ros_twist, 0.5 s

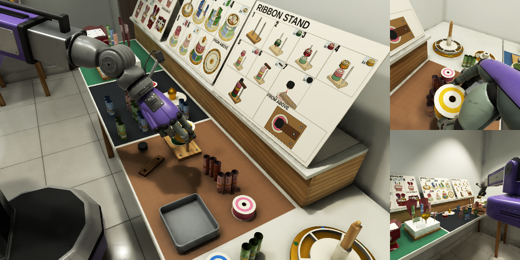R 616 -430 166, 46 9 -88, 18 -98 0, 51, tips 15 13 122, 24 79 123, 6 79 123, -8 29 66, -17 31 59. Base. Camera 444 -988 616, 27 74 -61, 94 -35 0

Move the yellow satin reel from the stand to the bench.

twist: {linear: {x: -0.002, y: -0.022, z: -0.202}, angular: {x: 0.00, y: 0.00, z: 0.02}}
gripper: {position: 0.037}
thumb: {thumb_x: -0.002, thumb_y: -0.010, thumb_z: 0.000}
index: {index_x: 0.000, index_y: 0.005, index_z: 0.000}
middle: {middle_x: 0.000, middle_y: 0.005, middle_z: 0.000}
ring: {ring_x: 0.001, ring_y: 0.001, ring_z: 0.014}
little: {little_x: -0.001, little_y: 0.002, little_z: 0.012}
cmd_vel: {linear: {x: 0.000, y: 0.000}, angular: {z: 0.000}}
